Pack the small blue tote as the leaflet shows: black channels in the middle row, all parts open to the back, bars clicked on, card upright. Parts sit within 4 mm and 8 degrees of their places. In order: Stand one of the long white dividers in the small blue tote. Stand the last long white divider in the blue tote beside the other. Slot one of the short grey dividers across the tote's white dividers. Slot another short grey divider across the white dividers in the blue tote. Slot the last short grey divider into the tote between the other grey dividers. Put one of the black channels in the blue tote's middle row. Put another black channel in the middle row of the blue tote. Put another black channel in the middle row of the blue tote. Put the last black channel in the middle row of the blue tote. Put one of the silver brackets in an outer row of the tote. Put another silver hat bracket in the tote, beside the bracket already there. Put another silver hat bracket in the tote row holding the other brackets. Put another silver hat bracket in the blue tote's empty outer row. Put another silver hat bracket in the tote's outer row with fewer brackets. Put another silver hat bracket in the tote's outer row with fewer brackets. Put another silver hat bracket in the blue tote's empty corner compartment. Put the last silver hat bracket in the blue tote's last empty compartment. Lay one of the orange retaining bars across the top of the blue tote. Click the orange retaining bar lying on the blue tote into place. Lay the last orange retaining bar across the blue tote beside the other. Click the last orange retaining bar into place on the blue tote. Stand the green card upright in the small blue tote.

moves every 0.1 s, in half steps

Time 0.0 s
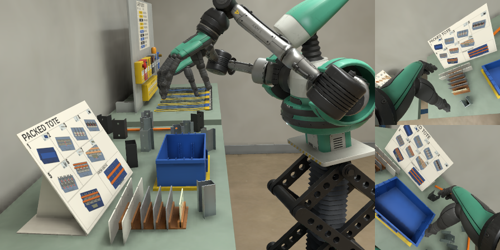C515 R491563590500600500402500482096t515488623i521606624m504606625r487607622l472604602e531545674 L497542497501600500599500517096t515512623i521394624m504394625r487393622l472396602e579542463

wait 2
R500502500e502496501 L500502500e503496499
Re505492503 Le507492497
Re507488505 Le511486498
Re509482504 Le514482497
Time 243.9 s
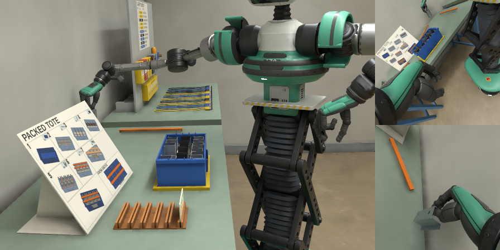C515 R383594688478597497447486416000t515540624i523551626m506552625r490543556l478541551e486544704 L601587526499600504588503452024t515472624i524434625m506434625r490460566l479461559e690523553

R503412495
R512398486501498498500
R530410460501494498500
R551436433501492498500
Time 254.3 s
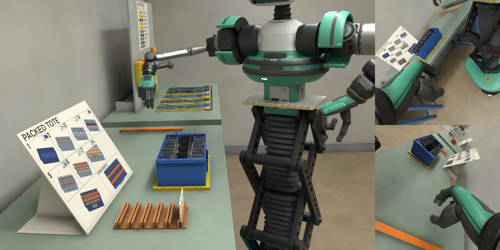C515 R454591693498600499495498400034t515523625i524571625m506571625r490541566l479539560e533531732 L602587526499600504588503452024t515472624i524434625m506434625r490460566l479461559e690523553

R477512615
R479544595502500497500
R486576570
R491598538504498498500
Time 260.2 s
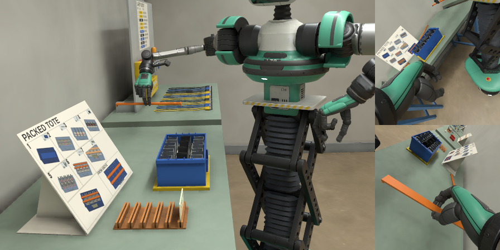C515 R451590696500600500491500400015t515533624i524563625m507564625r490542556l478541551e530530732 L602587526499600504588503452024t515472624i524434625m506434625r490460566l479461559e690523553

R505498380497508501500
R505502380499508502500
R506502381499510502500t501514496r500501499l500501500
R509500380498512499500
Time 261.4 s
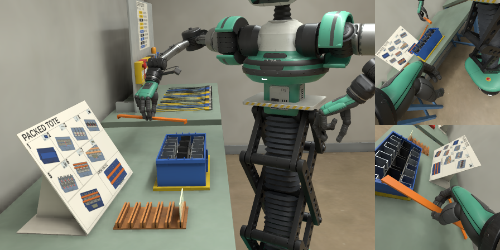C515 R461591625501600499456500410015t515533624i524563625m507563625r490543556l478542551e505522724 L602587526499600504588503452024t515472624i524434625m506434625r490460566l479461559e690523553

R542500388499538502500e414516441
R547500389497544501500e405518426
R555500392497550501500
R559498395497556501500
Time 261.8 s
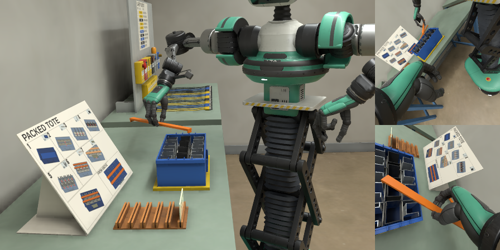C515 R471591603500600499431499428015t515533624i524563625m507563625r490543556l478542551e487525709 L602587526499600504588503452024t515472624i524434625m506434625r490460566l479461559e690524553

R566498400497560501500
R573498404497564501500e410496310
R575500411499566502500e433492290
R576500417499568502500
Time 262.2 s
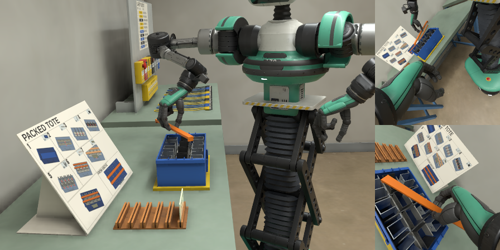C515 R485591585499600497407498464015t515533624i524563625m507563625r490543556l478542551e469524674 L601587526499600504588503452024t515472624i524434625m506434625r490460566l479461559e690523553

R578506425499566502500
R575510433500562500500
R557522452500546500500
R535528470500530500500
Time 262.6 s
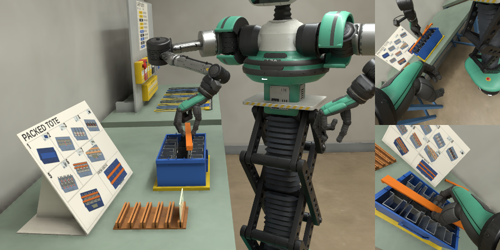C515 R498594573497600497400497500015t515533624i524563625m507563625r490543556l478542551e471528639 L602587526499600504588503452024t515472624i524434625m506434625r490460566l479461559e690523553

R515522489500514500500
hold
hold
hold
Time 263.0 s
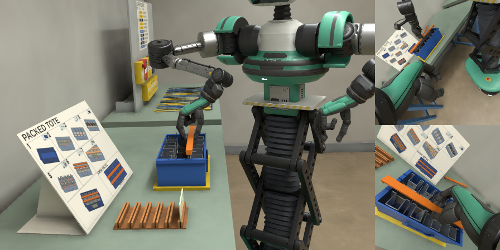C515 R500596572497600498400497504015t515533624i524563625m507563625r490543556l478542551e472531635 L602587526499600504588503452024t515472624i524434625m506434625r490460566l479461559e690523553

R500500500
hold
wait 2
R497504501500502493500e497492505
R496510499501502484500
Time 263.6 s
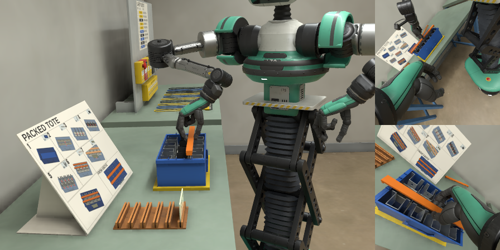C515 R499596572500600498400500505015t515533624i524563625m507563625r490543556l478542551e472530635 L602587526499600504588503452024t515472624i524434625m506434625r490460566l479461559e690523553

R493514500502502479500
R493514500502502479500
R494516501
R497516501501500498500
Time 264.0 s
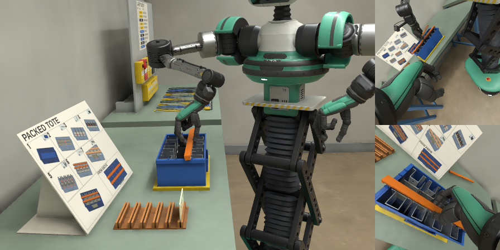C515 R499600572511599499401511506015t515533624i524563625m507563625r490543556l478542551e471531639 L602587526499600504588503452024t515472624i524434625m506434625r490460566l479461559e690524553

R502512501502500508500
R504506501500500514500
R506504502500500514500
R505504503500500510500
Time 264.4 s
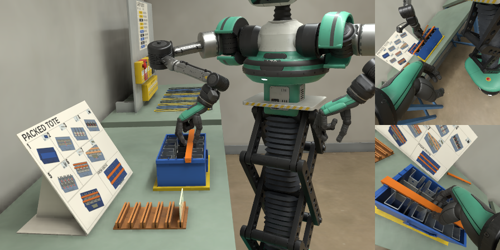C515 R499601572502600499400502506015t515533624i524563625m507563625r490543556l478542551e472532636 L602587526499600504588503452024t515472624i524434625m506434625r490460566l479461559e690524553

R502506504501500506500
hold
R501506503500500500500
hold
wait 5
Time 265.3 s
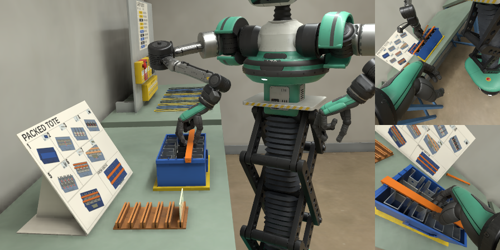C515 R499601572500600499400500506015t515533624i524563625m507563624r490543556l478542551e472532635 L602587526499600504588503452024t515472624i524434625m506434625r490460566l479461559e690524553

R501504506497500501500
R502504508496500502500
R501504506496502502500
R500502500
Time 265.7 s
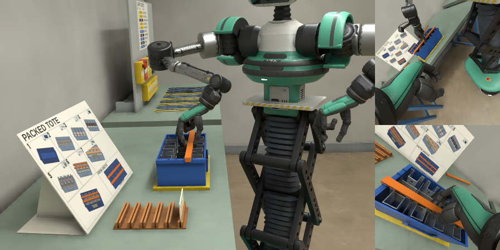C515 R499601573499600496400499506015t515533624i524563625m507563625r490543556l478542551e472532636 L602587526499600504588503452024t515472624i524434625m506434625r490460566l479461559e690524553

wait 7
R500502500t500507498i500497499m499496499
Rt500501500i500499500m500499500
Rt500499500i500501500m500501500
Rt500498500i500502500m500502500
Rt500498500i500503500m500502500
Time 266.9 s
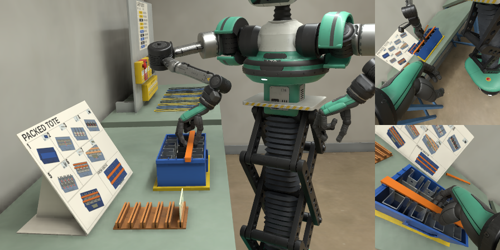C515 R499602573499600496400499507019t515531625i524565625m507565625r490543556l478542551e472533636 L602587526499600504588503452024t515472624i524434625m506434625r490460566l479461559e690524553

R500502500t500497500i500503500m500503500
Rt500494500i500504500m500505500r500500503l501498502
R500498500i500502500m500503500r500499504l500499503
R500484500r500498507l501498505
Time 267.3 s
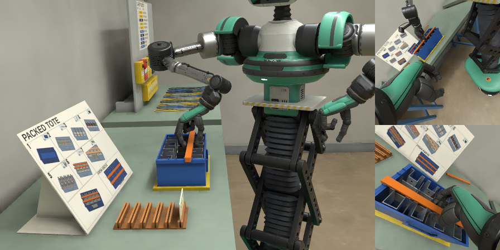C515 R499602573499600496400499507029t515525625i524569625m507569625r490542559l478541553e472533636 L602587526499600504588503452024t515472624i524434625m506434625r490460566l479461559e690524553

R500470500l500499504
R500466500r500500504
R500474500i500501500r500500502l500500502
R500484500r500500502
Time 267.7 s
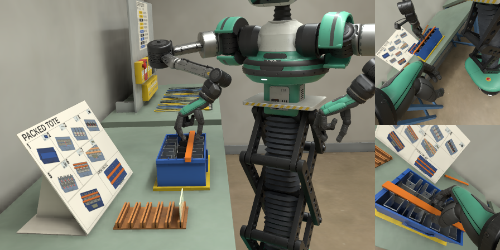C515 R499596573499600496400499506030t515525625i524569625m507569625r490541564l478540557e472531637 L602587526499600504588503452024t515472624i524434625m506434625r490460566l479461559e690524553

Rl501500502
Rr500500502
hold
Rl500500501
R498504499503500499500t500506500i500495500m500496500r500499500
R494508498506500499500
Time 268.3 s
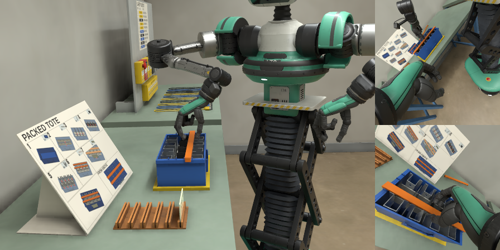C515 R499596573499600497400499506028t515526625i524569625m507569625r490541566l478539559e472530637 L602587526499600504588503452024t515472624i524434625m506434625r490460566l479461559e690524553

R494512498507500497500t500506500i500495500m500496500
R494510498t500505500i500495500m500496500
R498508499t500505500i500495500m500496500
R500508500t500505500i500495500m500496500
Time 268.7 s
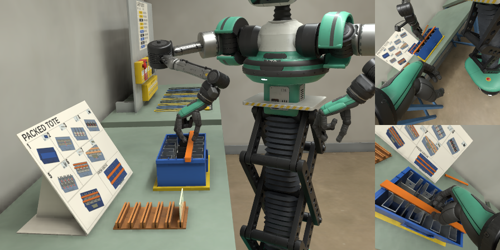C515 R498598573500600500400500506015t515533625i524562625m507563625r490540566l478539560e472531636 L602587526499600504588503452024t515472624i524434625m506434625r490460566l479461559e690524553

R500508500t500505500i500495500m500496500
R500508500502500501500t500505500i500495500m500496500
R500510500t500505500i500495500m500495500
R499514502t501506499i500494500m500495500e502500497
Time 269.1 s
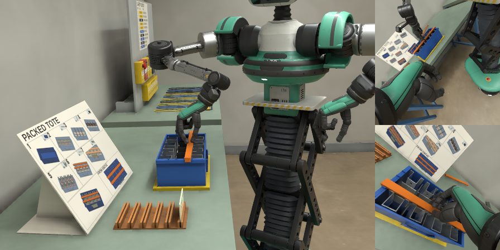C515 R498599573500600500400500506005t514537625i524556626m507558625r490540566l478539560e472532636 L602587526499600504588503452024t515472624i524434625m506434625r490460566l479461559e690524553

R499520502t501501499i500494499m499500500e501500498
R499526502t502517494i498493497m499493497r500501499l501500499
R501528503t504532485i496487493m499487493r500500497l501500497
Rt507543476i495481490m499482489
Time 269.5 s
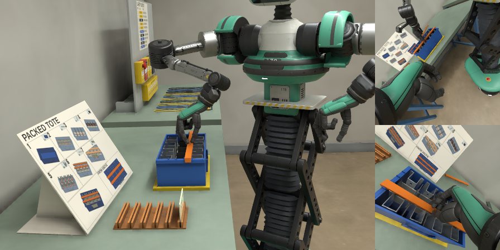C515 R498599572499600499400499507004t514537625i524555625m506558625r490540565l479540558e472531635 L602587526499600504588503452024t515472624i524434625m506434625r490460566l479461559e690523553

Rr500500497
Rr500500497l500500498
Rl500500498
Rr500500497l500500498
Rr500500497l501501498
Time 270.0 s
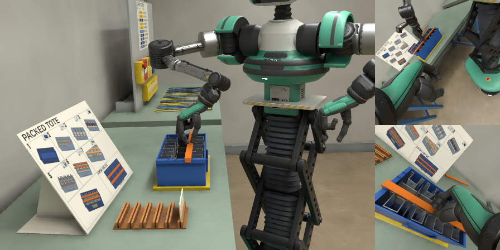C515 R498599572499600499400499507003t512538625i521554625m504557625r490540561l479540555e472531635 L602587526499600504588503452024t515472624i524434625m506434625r490460566l479461559e690523553

R500522507504498498500t508541478l500500498
R501510506t506530485i499489494m501488493r500500501l501500500
R503496507504496498500t504506496i501505499m501502498l501499503
R504494505t502487500i502515501m501512500r500501505l500499506
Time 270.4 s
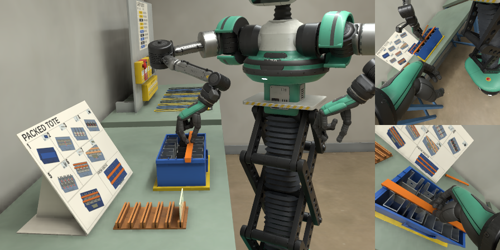C515 R498599572500600500400500506004t513538624i522556625m506559625r490540560l479540554e472531635 L602587526499600504588503452024t515472624i524434625m506434625r490460566l479461559e690523553

Rt502483500i502515500m501513500r500501504
R501498503t500482502i501512501m501511502r500501503l500500503
Rt500493501m500504501r500500502
R500498500t500499500i500501500r500500502
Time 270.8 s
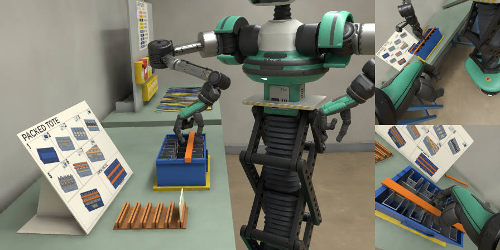C515 R498598573500600500400500505033t515523624i523571625m506571625r490541564l479539559e472531636 L602587526499600504588503452024t515472624i524434625m506434625r490460566l479461559e690523553

R500500500m500499500
R500506500
R500514500
R500516500
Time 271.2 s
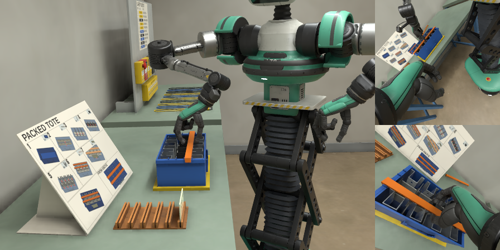C515 R498600573500600501400500505032t515524624i524571625m506570625r490541566l479539559e472531636 L602587526499600504588503452024t515472624i524434625m506434625r490460566l479461559e690523553

R500514500
R500508500
hold
hold
Rt500502500i500498500m500497500
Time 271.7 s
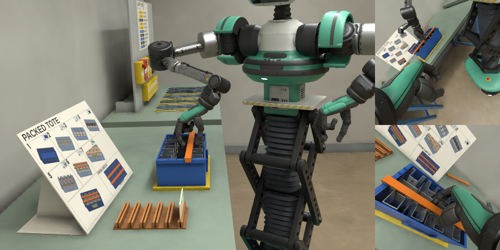C515 R498602573500600501400500505032t515524624i524571625m506570625r490541566l479539559e473532635 L602587526499600504588503452024t515472624i524434625m506434625r490460566l479461559e690523553

R500502500t500504500i500496500m500495500
Rt500504500m500495500
R500500500t500504500i500496500m500495500
Rt500504500i500496500m500495500
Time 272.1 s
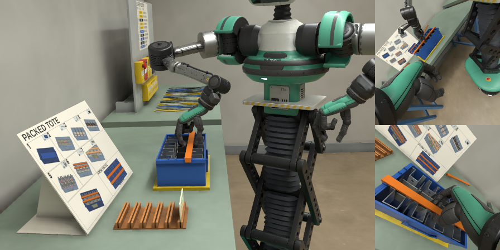C515 R498602573500600501400500505023t515528624i524566625m506565625r490541566l479539559e473532635 L602587526499600504588503452024t515472624i524434625m506434625r490460566l479461559e690523553

Ri500496500m500495500
Rt500504500i500496500m500494500
Rt500499500i500496500m500500499
Ri500496500
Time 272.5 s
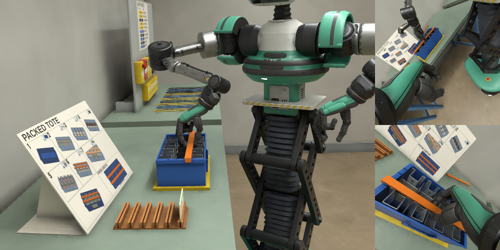C515 R498602573500600501400500505018t515529625i524562625m507562626r490541566l479539559e473532635 L602587526499600504588503452024t515472624i524434625m506434625r490460566l479461559e690523553

R502498501t500504499i500499500m500496498
R502496501t500511498i499497499m499492498r500500498l500500499
R502494501t501516495i499494497m499490497r500500497l500500497
Rt501516495i499492497m499490496
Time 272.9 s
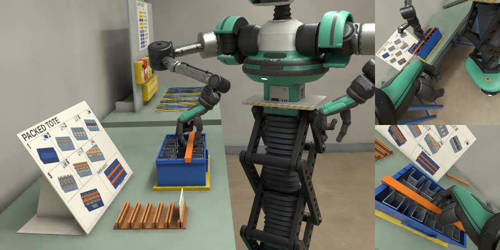C515 R498601573500600501400500505016t515531624i524562625m506561626r491540564l479539557e473532635 L601587526499600504588503452024t515472624i524434625m506434625r490460566l479461559e690523553

Rm500489496r500500497
Rr500500497l501501498
Rl501501498
R500496500r499500497l501501498
Rl500500498
Rr500501497l500500498
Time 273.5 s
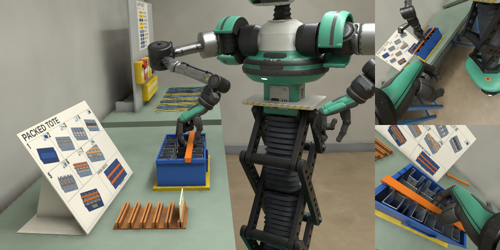C515 R498601573500600501400500505015t516531624i524561625m507561626r490540559l479540554e473532635 L602587526499600504588503452024t515472624i524434625m506434625r490460566l479461559e690523553

hold
Rr500501498l500501498
Rt500508498i499497499m499495498r499500500l500500499
R502498501t500501500i500501500m500500501r500499501l500500501
R502500501t500499500m500501500
Rt500499500i500502500m500502500
Rt500498500i500502500m500502499
R500500500t500497500i500503500m500503500
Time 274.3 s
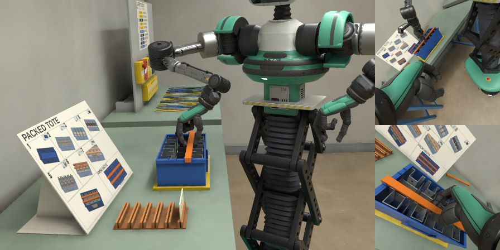C515 R498601573500600500400500505020t515529625i524564625m507563626r490540558l478540553e473532635 L602587526499600504588503452024t515472624i524434625m506434625r490460566l479461559e690523553

R500488500t500495500i500505500m500507499r500500502l500500502
R500468500
R500456500t500498500m500504499r499501504
R500456500r500500504l500500502e496476502
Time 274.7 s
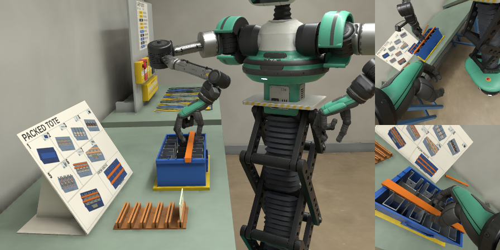C515 R498596573500600500400500505030t515524625i524568625m507570625r490540561l478540555e472531636 L602587526499600504588503452024t515472624i524434625m506434625r490460566l479461559e690523553

R500468500i500501500m499500500
Rr500500502l500500502
R500496500r500500502
Rr500500502l500500502
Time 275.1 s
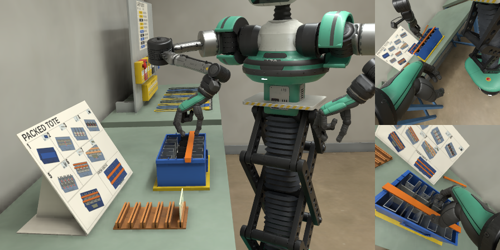C515 R498592573500600501400500505030t515524625i524569625m506570625r490540565l478540558e472528636 L602587526499600504588503452024t515472624i524434625m506434625r490460566l479461559e690523553

hold
hold
Rl501499501
Rl501499501
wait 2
R482496509500498500500t500498500i500502500m500501500
R462492520500496500500
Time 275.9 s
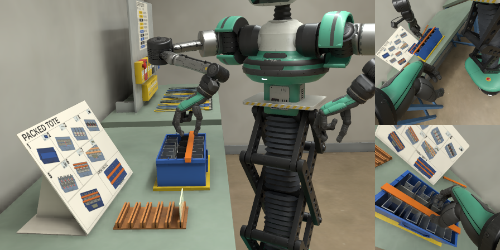C515 R496592574500600501400500504032t515524625i524570625m506570625r490540566l479539559e471528637 L602587526499600504588503452024t515472624i524434625m506434625r490460566l479461559e690523553

R433492534498492499500
R416496545498490499500
R402500552500488500500
R400500555500488500500e496484609
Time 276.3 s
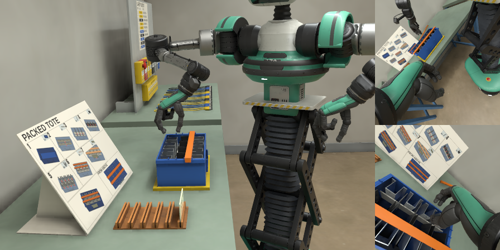C515 R479591582501600500400501497034t515522625i524571625m506571625r490540566l479539559e468526655 L602587526499600504588503452024t515472624i524434625m506434625r490460566l479461559e690523553

R398498554500488500500
R399498552499488502500
R399500552499488502500
R398500554499488502500
